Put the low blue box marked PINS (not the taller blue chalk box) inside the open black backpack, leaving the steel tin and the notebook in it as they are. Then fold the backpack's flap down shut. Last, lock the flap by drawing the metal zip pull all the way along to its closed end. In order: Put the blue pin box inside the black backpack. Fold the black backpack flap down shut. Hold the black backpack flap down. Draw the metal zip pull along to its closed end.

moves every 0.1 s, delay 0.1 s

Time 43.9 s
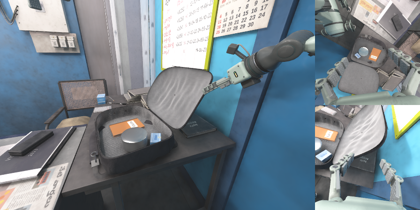C521 R560530371476558578590484539082e614490246 L437471339500600500411500545116e470451272

R470489500503495492500e481484507
R463480483504493488500e482474495
R458480476504492487500e482473493
R455487478504491487500e480476496
R455495480503491488500e478480499
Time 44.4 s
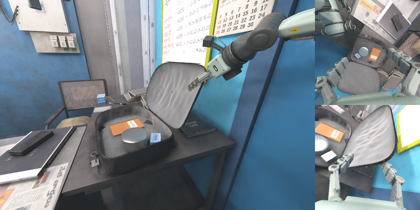C521 R541523367478557579581465548088e604481249 L437471339500600500411500545116e470451272

R455499481503491488500e477483501
R456504482502490489500e477485503
R458507482502491489500e477486503
R458514481502491489500e475488505
R457522484501491489500e473491508
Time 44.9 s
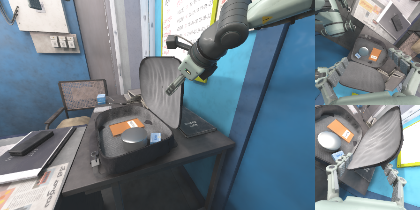C521 R517522356480556581563444554090e590470249 L437471339500600500411500545116e470451272

R458530486499491489500e471494513
R459538487498492488506
R464546488497492488500
R468547489497493488500
R469534489501492488514e467502515
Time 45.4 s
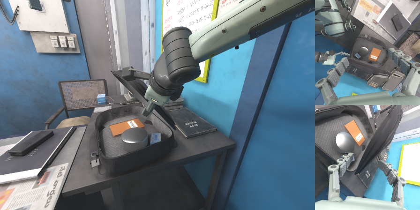C521 R495537346479557579538430560086e574465253 L437471339500600500411500545116e471451271

R473529487503492488500e469502512
R479529490503492489500e474505513
R483529493503493491500e477507513
R487527495502494492493e480507511
R489523496501494492500
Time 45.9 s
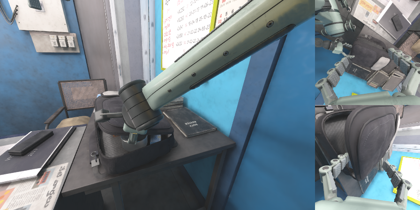C521 R482554341480557580514421560102e557468261 L437471339500600500411500545116e470451272

R491520496501494492500
R492517495502495492500e492510511
R493513493502494492500e497510511
R493509493502493492500e496505505
R495505495502495493500e496503503
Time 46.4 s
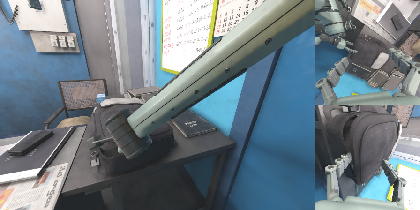C521 R478564338481558579494419558088e550473267 L437471339500600500411500545116e470451272

R497505495501497495500e501505505
R500504496501498498500e505507506
R501504497e507507507
R502504498e505505505
R502505498
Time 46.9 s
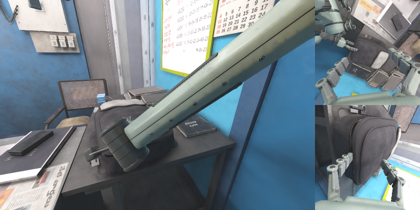C521 R477566336480557580486418555088e551476270 L437471339500600500411500545116e470451272

R502506497
R502505497
R503504496
R505502493
R507493488
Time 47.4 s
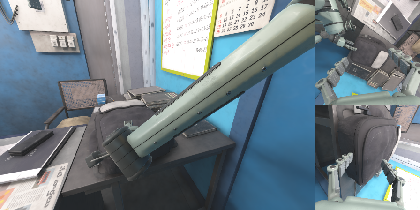C521 R478569334480557580486418555088e552477271 L437471339500600500411500545116e470451272

R508485486
R506483488
R503484494
R501490498
hold
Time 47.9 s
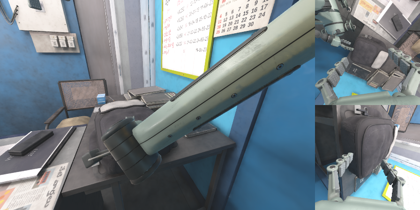C521 R481561329480557580486418555088e557472266 L437471339500600500411500545116e470451272

hold
hold
R501497501497498499460e503494494 L500510502499502499460e506502502
R503493503494495497460 L500521503499504499460e512504504
R503489509492492496460 L499532506499507498460e511503502
R501488516490489496460 L499540507498509497460e506502501
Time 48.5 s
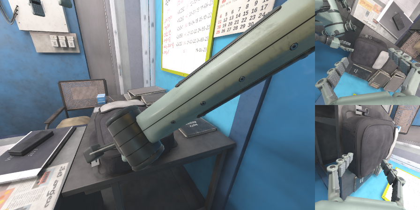C521 R482559329479561576482421559087e559469263 L437476339501600499412501548115e473451273

R495490531490488497460 L500547506497510497460e510503504
R490497543491489497460 L501550503497510497470e515506507
R490508541492492497460 L503550498497510497500e512504503
R492517531494494498463 L504548494497510497500e507502498
R496519517 L505547490498510497500e512504500
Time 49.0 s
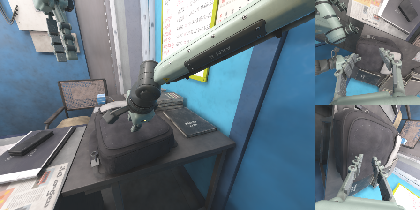C521 R479557346470575559466434567022e562475268 L437502341507600493423510563070e479453274

R499519505 L506547488498510497500e517507504
R501516500 L507546487497510497500e512505504
R500512499 L507546487497509497500e505502502
R500509499500500499500 L507547488498509497500e502502503
L508548489497510497500e500502505
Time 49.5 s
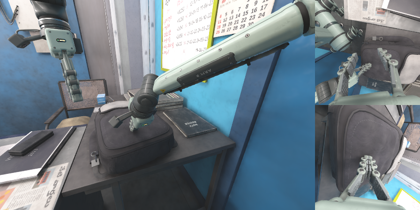C521 R478565351469576557464435567000e560480274 L440529335511598487437517576065e484456276

L507549490497509498500e499502509
L506548491498507498500e498503512
L505544493499505498500e497504513
L504539494499504499500e497504514
L503529496499503499500
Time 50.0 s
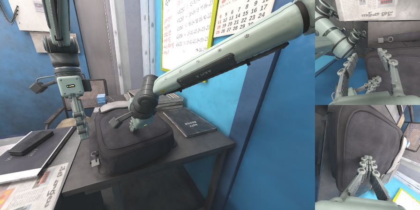C521 R478565351469576557464435566000e560480273 L444555329513597481450523584065e483457282

L501518498
L500508500500501500500
hold
hold
hold
